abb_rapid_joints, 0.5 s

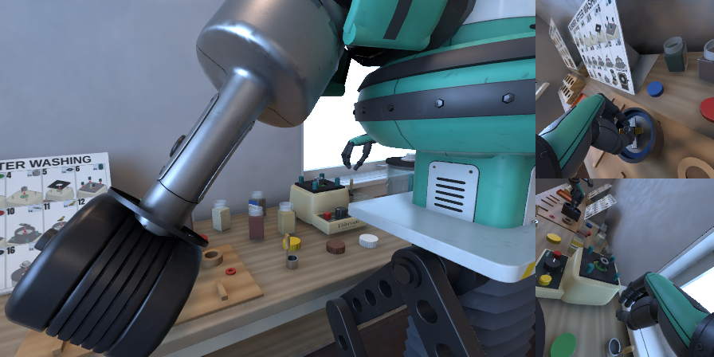R joints -61 139 14 77 -148 -45 -119, 540 -271 150, 12 24 -96, 42 87 26, 10, tips 15 35 124, 21 59 125, 4 60 125, -12 60 122, -27 62 109. L joints -13 40 2 123 3 -94 77, 366 404 78, 0 1 -100, -47 -88 -1, 5, tips 16 -31 124, 16 -56 125, 7 -45 63, -10 -43 56, -22 -42 51. Torso joints 338. Base. Camera -214 372 343, 90 -36 -24, -38 -92 -3
T_ROB_R: MoveAbsJ [-61.4,139.3,14.2,77.2,-148.0,-45.2,-119.4], vmax, fine, tool0;
T_ROB_R: g_MoveTo 9.6;
T_ROB_R: Set_thumb [15.2,34.7,124.4];
T_ROB_R: Set_index [20.8,59.0,125.3];
T_ROB_R: Set_middle [3.8,59.6,125.3];
T_ROB_R: Set_ring [-12.3,59.8,122.0];
T_ROB_R: Set_little [-27.2,61.6,109.2];
T_ROB_L: MoveAbsJ [-13.5,40.3,2.0,123.4,3.0,-94.1,76.8], vmax, fine, tool0;
T_ROB_L: g_MoveTo 4.5;
T_ROB_L: Set_thumb [16.0,-30.9,124.1];
T_ROB_L: Set_index [16.4,-56.0,125.2];
T_ROB_L: Set_middle [6.8,-44.9,63.0];
T_ROB_L: Set_ring [-10.5,-42.6,55.9];
T_ROB_L: Set_little [-21.9,-42.0,50.9];
Set_torso [338.0];
Set_base [0.0,0.0,0.0];

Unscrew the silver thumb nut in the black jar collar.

T_ROB_R: g_MoveTo 9.8;
T_ROB_R: Set_thumb [15.1,34.7,124.5];
T_ROB_R: Set_index [20.8,59.1,125.0];
T_ROB_R: Set_middle [3.8,59.4,125.0];
T_ROB_R: Set_ring [-12.4,59.8,122.1];
T_ROB_R: Set_little [-27.3,61.5,109.2];
T_ROB_L: MoveAbsJ [-13.3,40.5,2.5,123.9,3.5,-94.7,76.4], vmax, fine, tool0;
T_ROB_L: g_MoveTo 0.0;
T_ROB_L: Set_thumb [17.0,-43.8,120.2];
T_ROB_L: Set_index [18.2,-44.4,120.9];
T_ROB_L: Set_middle [6.8,-44.9,62.8];
T_ROB_L: Set_ring [-10.1,-42.5,55.7];
T_ROB_L: Set_little [-21.4,-42.0,50.9];
